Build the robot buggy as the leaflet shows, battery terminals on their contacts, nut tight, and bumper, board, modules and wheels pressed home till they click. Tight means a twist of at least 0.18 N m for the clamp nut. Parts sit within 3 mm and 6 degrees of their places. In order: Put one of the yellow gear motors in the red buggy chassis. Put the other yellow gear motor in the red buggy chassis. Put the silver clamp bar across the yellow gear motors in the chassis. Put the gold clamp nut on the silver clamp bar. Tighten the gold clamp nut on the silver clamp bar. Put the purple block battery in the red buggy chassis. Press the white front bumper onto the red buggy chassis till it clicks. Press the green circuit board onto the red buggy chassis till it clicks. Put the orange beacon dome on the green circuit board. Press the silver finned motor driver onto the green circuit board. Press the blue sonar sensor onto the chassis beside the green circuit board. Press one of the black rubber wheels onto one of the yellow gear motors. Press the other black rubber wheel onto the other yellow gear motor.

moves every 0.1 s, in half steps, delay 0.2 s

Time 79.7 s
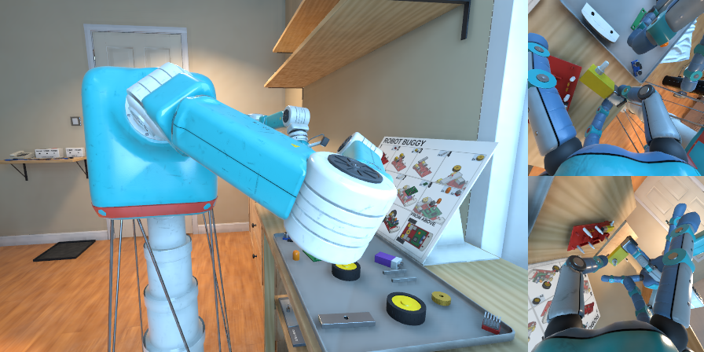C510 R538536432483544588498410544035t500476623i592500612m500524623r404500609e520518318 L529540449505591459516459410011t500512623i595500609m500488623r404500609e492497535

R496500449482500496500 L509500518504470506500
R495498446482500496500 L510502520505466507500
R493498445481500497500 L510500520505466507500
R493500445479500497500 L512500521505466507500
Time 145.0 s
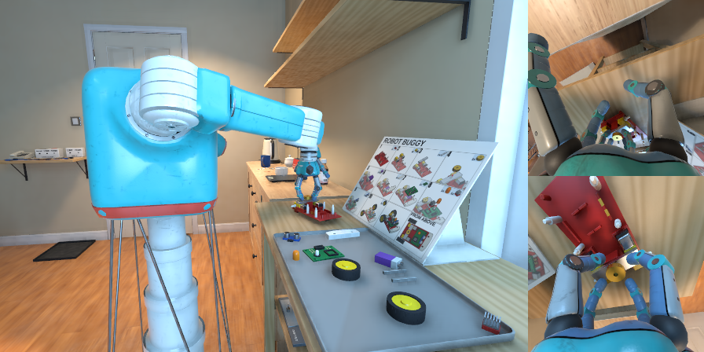C510 R538559484499600499423500564044t500472623i528500623m500529623r471500623e522499414 L547549527500600500585500553033t500523623i595500609m500477623r400500605e479492552

R498498499500402500500
R498496499500400500500e503492499
R500496500500402500500
R500496500500402500500
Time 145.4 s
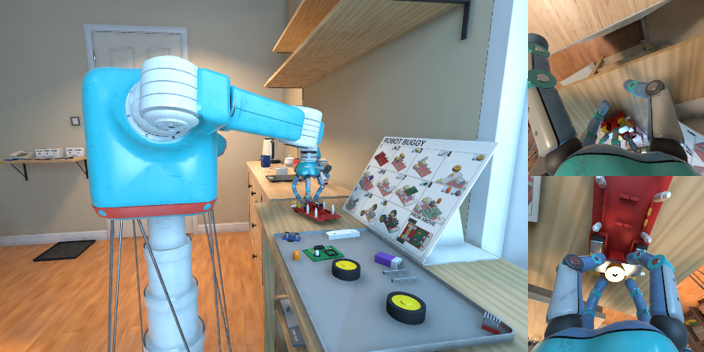C510 R538559484500600499400500493044t500472623i528500623m500529623r471500623e522498414 L547549527500600500585500553033t500523623i595500609m500477623r400500605e479492552

R497498501502404501500
R498498499502416501500
R498498499500430500500
R498496499501448498500
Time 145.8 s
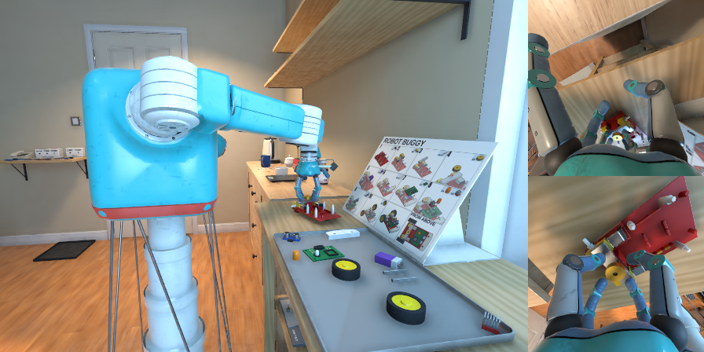C510 R538559484500600500430500429044t500472623i528500623m500529623r471500623e522498414 L547549527500600500585500553033t500523623i595500609m500477623r400500605e479492552

R500496500501466498500
R500498500500484500500
hold
R498496499500500500500
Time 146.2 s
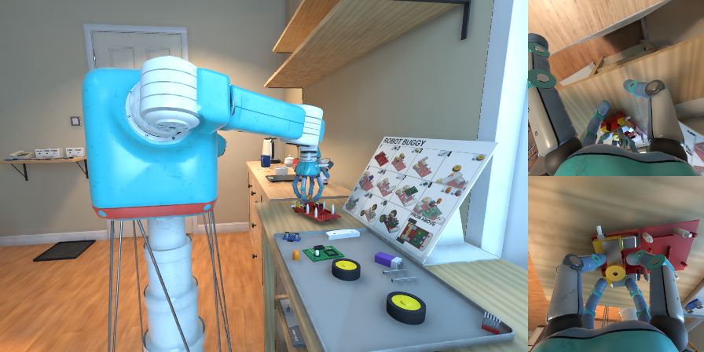C510 R538559484501600500458500409044t500472623i528500623m500529623r471500623e522498414 L547549527500600500585500553033t500523623i595500609m500477623r400500605e479492552

R498496499
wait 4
R497496501
hold
hold
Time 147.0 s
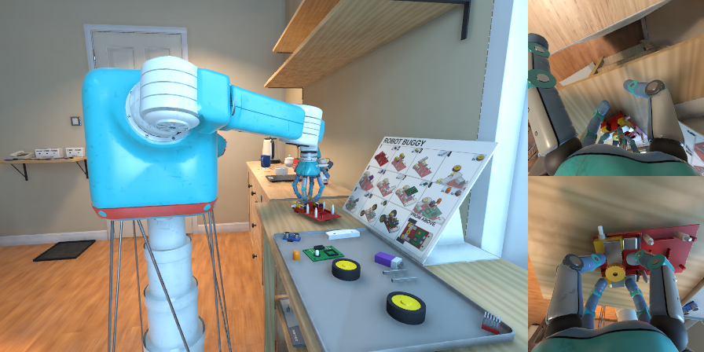C510 R538559485500600500458500409044t500472623i528500623m500529623r471500623e522498414 L547549527500600500585500553033t500523623i595500609m500477623r400500605e479492552

hold
Rt500506500i495500500m500494500r505500500
hold
Rt500506500m500494500
Rt500506500i495500500m500494500r505500500
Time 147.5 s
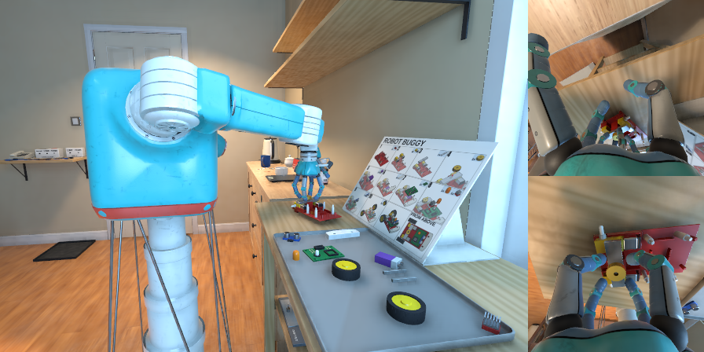C510 R538559485500600500458500409037t500476623i526500623m500526624r474500623e522498414 L547549527500600500585500553033t500523623i595500609m500477623r400500605e479492552

Rt500506500i495500500m500494500r505500500
Rt500506500m500494500
Rt500506499i495500500m500494499r505500500
Rt500501499i495500500m500494499r505500500
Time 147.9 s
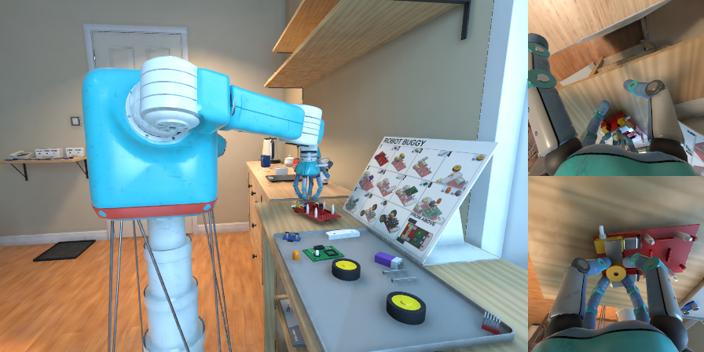C510 R538559485500600500458500409024t500482624i521500623m500519624r479500623e522498414 L547549527500600500585500553033t500523623i595500609m500477623r400500605e479492552

Rt500500499i495500500m500499499r505500500
Ri497500500m500499499r503500500
Rt500512495i486500493m500484492r514500493
Rt500522488i473500482m500470481r527500482
Rt500528481i464500471m500462470r535500471
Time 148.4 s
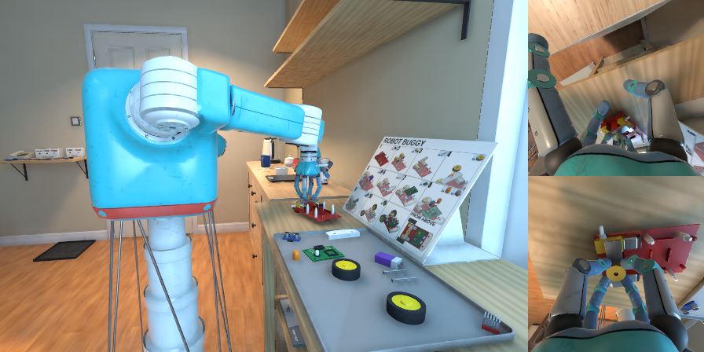C510 R538559485500600500458500409023t500482623i518500624m500519624r482500624e522498414 L547549527500600500585500553033t500523623i595500609m500477623r400500605e479492552

Rt500527482i466500473m500463472r534500473
Rt500526482
Rm500464472
hold
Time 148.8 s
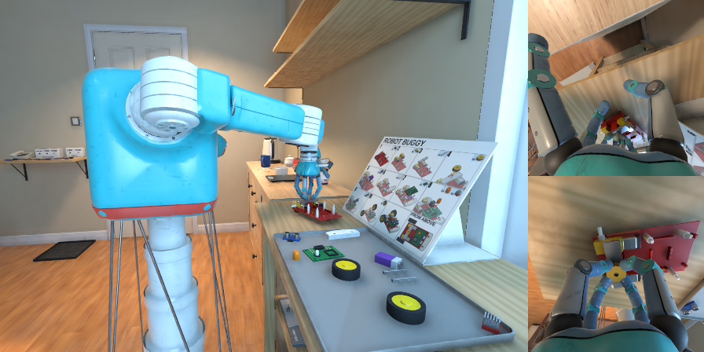C510 R538559485500600500458500409018t500485622i516500622m500517623r484500622e522498414 L547549527500600500585500553033t500523623i595500609m500477623r400500605e479492552

hold
hold
R498498499
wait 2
R498498499500514500500e499494502
R498498499500532500500
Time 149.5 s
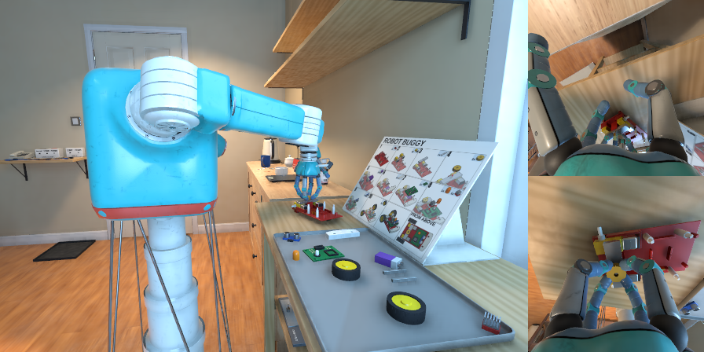C510 R538559485500600500458500409018t500485622i516500622m500517623r484500622e522498414 L547549527500600500585500553033t500523623i595500609m500477623r400500605e479492552

R498496499500550500500
R498496499500566500500
R498496499500576500500
R498496499500584500500
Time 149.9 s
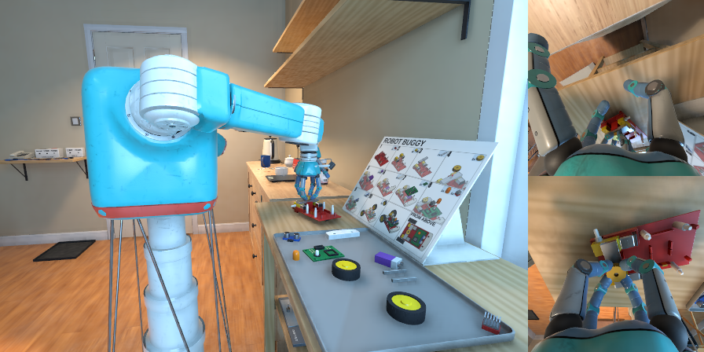C510 R538559485500600500434500425018t500485622i516500622m500517623r484500622e521498415 L547549527500600500585500553033t500523623i595500609m500477623r400500605e479491552

R498496499500588500500
R498498499500588500500e500498500
R498498499500588500500
R498496499500588500500
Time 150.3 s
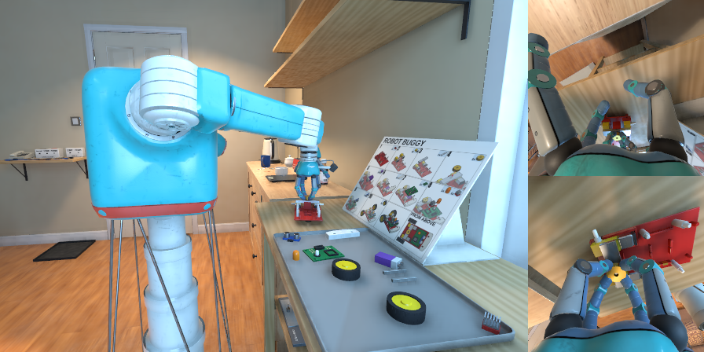C510 R538559485500600500402499480018t500485622i516500622m500517623r484500622e521498415 L547549527500600500585500553033t500523623i595500609m500477623r400500605e479491552

R498496499500588500500
R498496499500588500500
R498496499500590500500
R498496499500588500500
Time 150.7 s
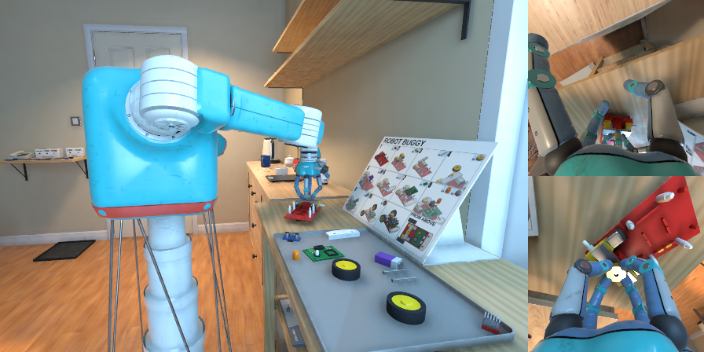C510 R538559484499600500411500545018t500485622i516500622m500517623r484500622e521499414 L547549527500600500585500553033t500523623i595500609m500477623r400500605e479491552

R498498499500588500500e499498502
R497498501500588500500
R500496500498588499500
R498496499500588500500
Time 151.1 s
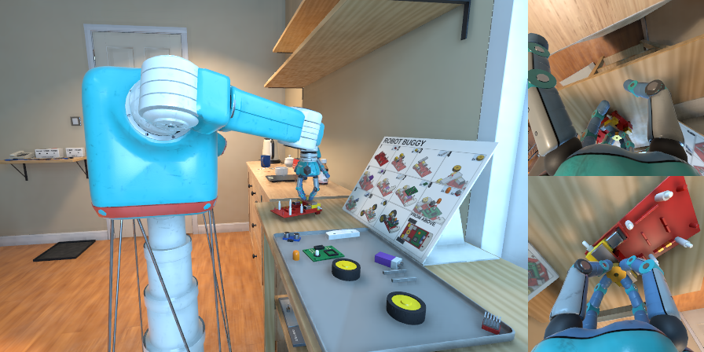C510 R538559485499600500458500591018t500485622i516500622m500517623r484500622e521499414 L547549527500600500585500553033t500523623i595500609m500477623r400500605e479491552

R498496499500588500500
R498496499500590500500
R498496499500588500500e504500497
R498496499500588500500
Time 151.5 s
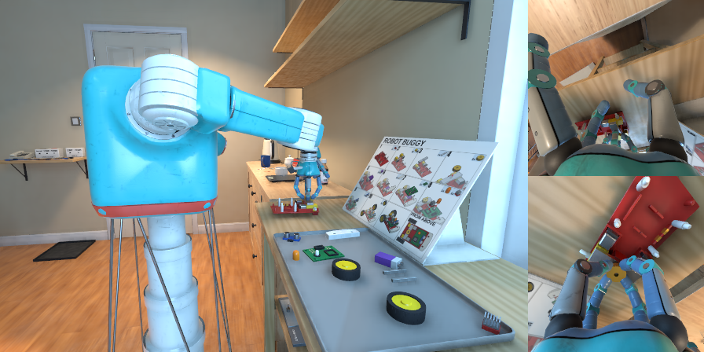C510 R538559485499600500524500597018t500485622i516500622m500517623r484500622e521501415 L547549527500600500585500553033t500523623i595500609m500477623r400500605e479491552

R501496498500590500500
R498496499500590500500
R496496498500588500500
R498496499500588500500 L497498501
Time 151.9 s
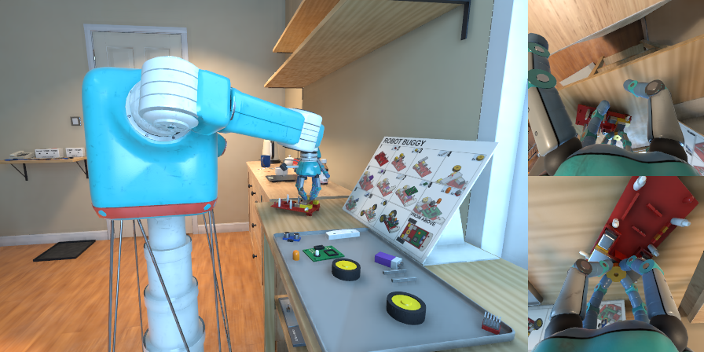C510 R538559485499600501580500560018t500485622i516500622m500517623r484500622e521501414 L547549527500600500585500553033t500523623i595500609m500477623r400500605e479491552

R500496500500588500500e500498500
R498496499498588499500
R498496499501588498500
R496498500501586498500
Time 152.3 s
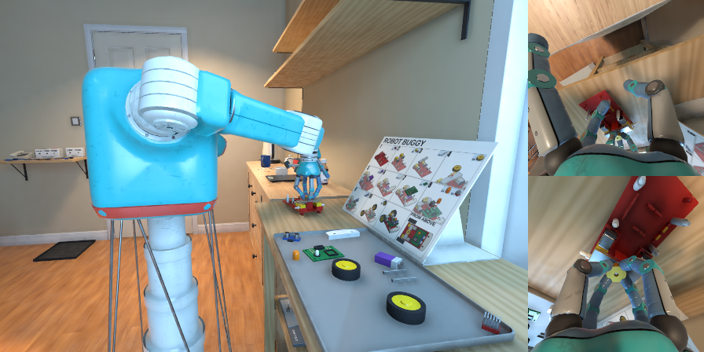C510 R538559485500600500600500498018t500485622i516500622m500517623r484500622e521502414 L547549527500600500585500553033t500523623i595500609m500477623r400500605e479492552

R498498499500578500500
R498498499500564500500
R498498499500546500500
R498498499500530500500
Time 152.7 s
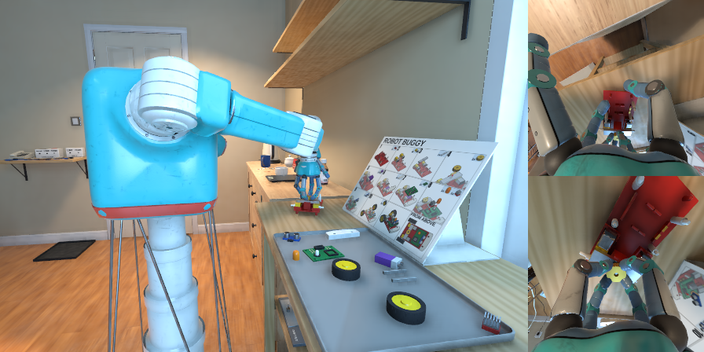C510 R538559485500600501581500441018t500485622i516500622m500517623r484500622e520503414 L547549527500600500585500553033t500523623i595500609m500477623r400500605e479492552

R498496499500514500500
hold
hold
hold
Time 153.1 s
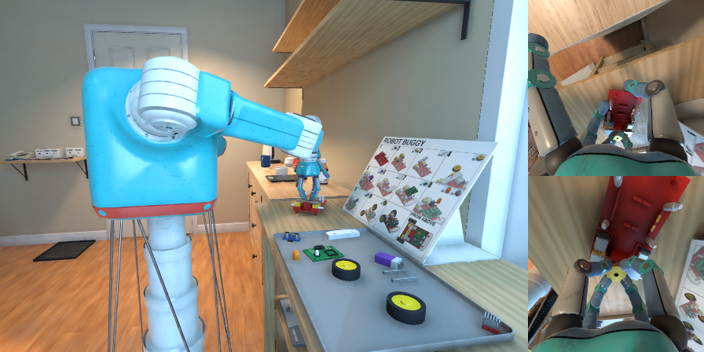C510 R538559485500600500568500426018t500485622i516500622m500517623r484500622e520504414 L547549527500600500585500553033t500523623i595500609m500477623r400500605e479492552

hold
Rt500514493i481500489m500479489r519500490
Rt500499500i499500500m500499500r501500500
Rt500498500i501500500m500501500r499500500
Rt500498500i502500500m500502500r498500500
Rt500497499i503500499m500503499r497500499
Rt500492500i508500500m500508500r492500500
Rt500490500i510500500m500510500r489500500
Rm500508500r492500501
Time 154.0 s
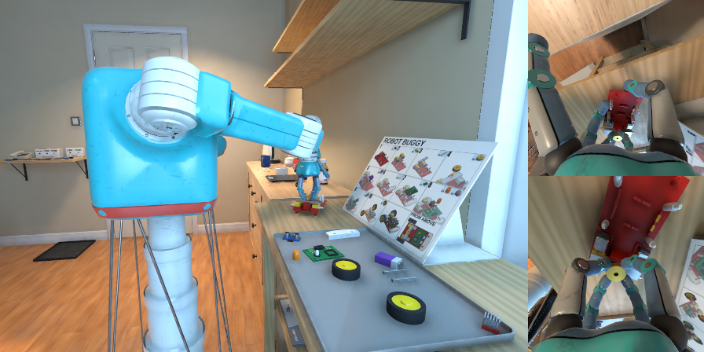C510 R538559485500600500568500427025t500481623i519500622m500520623r481500622e520504414 L547549527500600500585500553033t500523623i595500609m500477623r400500605e479492552

hold
hold
hold
hold
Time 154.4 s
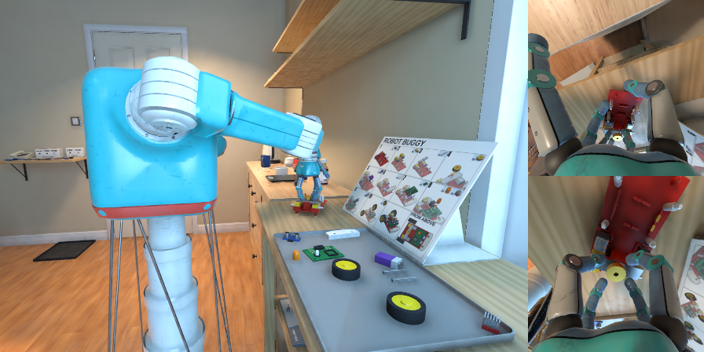C510 R538559485500600500568500427044t500472623i529500623m500529623r472500623e520504414 L547549527500600500585500553033t500523623i595500609m500477623r400500605e479492552

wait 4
R498496499500484500500
R498496499500466500500
R498496499500446500500
R498496499500430500500e504490500
R498498499500418500500
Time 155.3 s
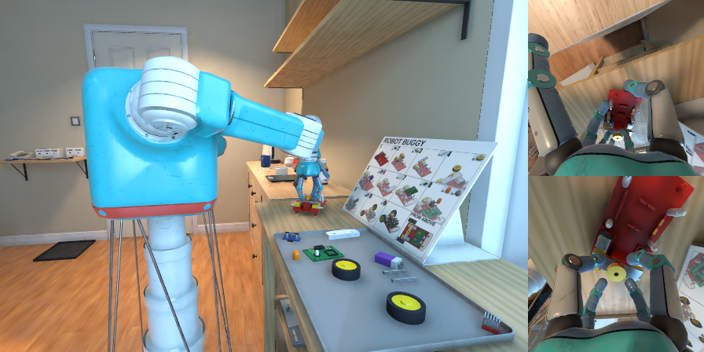C510 R538559485500600500580500440044t500472623i529500623m500529623r472500623e520503414 L547549527500600500585500553033t500523623i595500609m500477623r400500605e479492552

R498498499500408500500
R498496499500406500500
R500496500500404500500
R500498500500404500500
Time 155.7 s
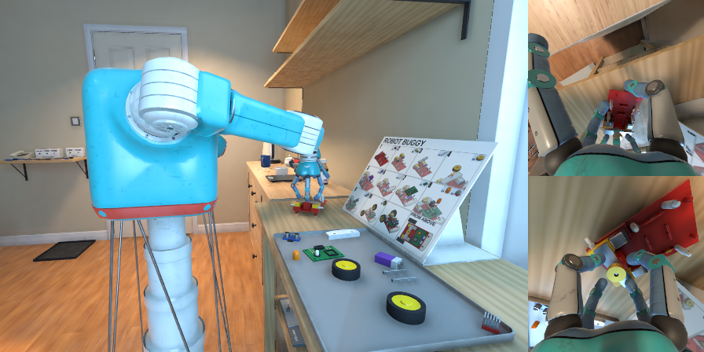C510 R538559485500600500600500500044t500472623i529500623m500529623r472500623e521502414 L547549527500600500585500553033t500523623i595500609m500477623r400500605e479492552

R498498499500404500500
R498496499500404500500e503490499
R498496499500404500500
R498496499500404500500
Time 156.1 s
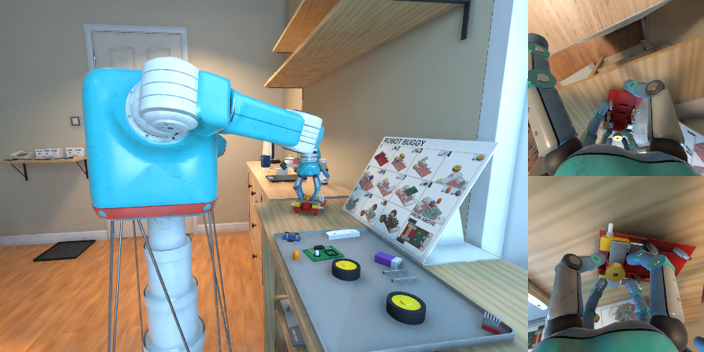C510 R538559485499600500575500566044t500472623i529500623m500529623r472500623e521501414 L547549527500600500585500553033t500523623i595500609m500477623r400500605e479492552

R498498499500404500500
R498498499500406500500
R498496499500404500500
R498496499500404500500e500492500
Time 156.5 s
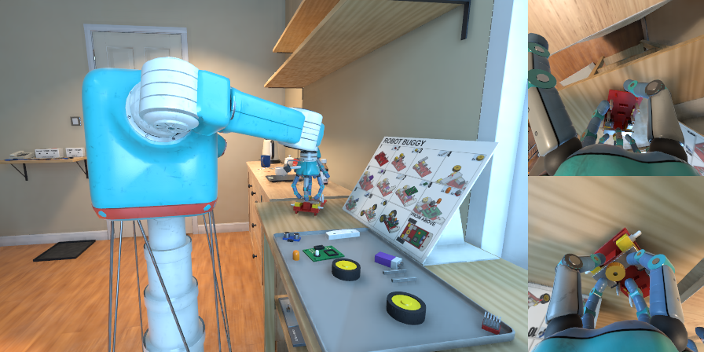C510 R538559484499600500512500599044t500472623i529500623m500529623r472500623e521500414 L547549527500600500585500553033t500523623i595500609m500477623r400500605e479492552

R498496499500404500500
R498496499500404500500
R497498501500404500500
R498498499500406500500
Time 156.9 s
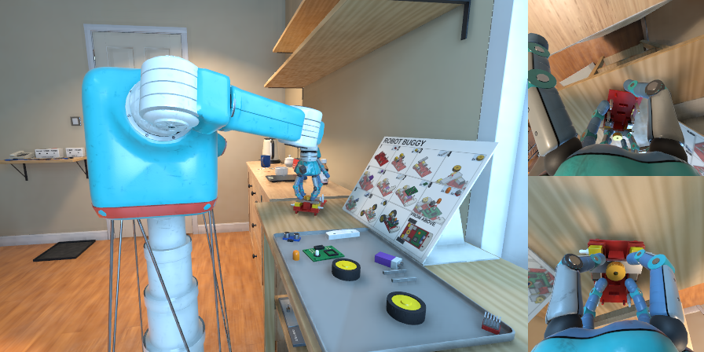C510 R538559484499600500442500581044t500472623i529500623m500529623r472500623e521499414 L547549527500600500585500553033t500523623i595500609m500477623r400500605e479492552

R498498499500404500500
R500498500500404500500e502492501
R498498499500404500500
R498496499500404500500
